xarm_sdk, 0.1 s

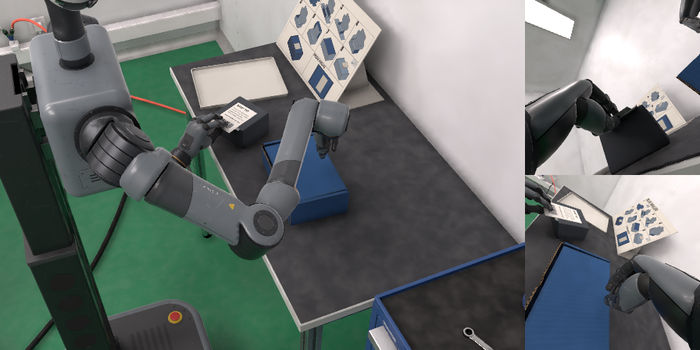R 584 -26 142, 0 0 -100, 41 91 0, 6, tips 17 36 123, 25 58 124, 6 58 125, -14 58 121. L 390 235 76, 86 46 -21, -18 -10 -98, 0, tips 17 -41 123, 24 -54 125, 6 -54 124, -13 -40 64. Base. Camera 51 -1138 1271, 22 67 -70, 94 -33 -2
right.set_servo_cartesian([583.8, -26.4, 142.3, -179.8, 0.1, 155.7])
right.set_gripper_position(51)
right.move_thumb(16.7, 35.8, 123.3)
right.move_index(24.5, 58.2, 124.5)
right.move_middle(5.6, 58.1, 124.6)
right.move_ring(-13.6, 58.0, 120.8)
left.set_servo_cartesian([390.2, 235.4, 75.5, -102.0, 0.0, -62.1])
left.set_gripper_position(0)
left.move_thumb(16.9, -41.4, 122.8)
left.move_index(24.1, -53.9, 124.6)
left.move_middle(5.6, -54.0, 124.1)
left.move_ring(-13.2, -40.3, 63.9)
base.move(0.0, 0.0, 0.0)

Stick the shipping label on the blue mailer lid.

right.set_gripper_position(53)
right.move_thumb(16.8, 35.5, 123.4)
right.move_index(24.4, 57.7, 125.1)
right.move_middle(5.6, 58.2, 124.7)
right.move_ring(-14.0, 58.2, 120.8)
left.set_servo_cartesian([388.3, 235.1, 76.4, -102.1, 0.0, -62.1])
left.move_thumb(19.1, -56.0, 117.1)
left.move_index(23.2, -44.4, 120.8)
left.move_middle(5.6, -46.3, 120.3)
left.move_ring(-13.2, -40.3, 61.6)
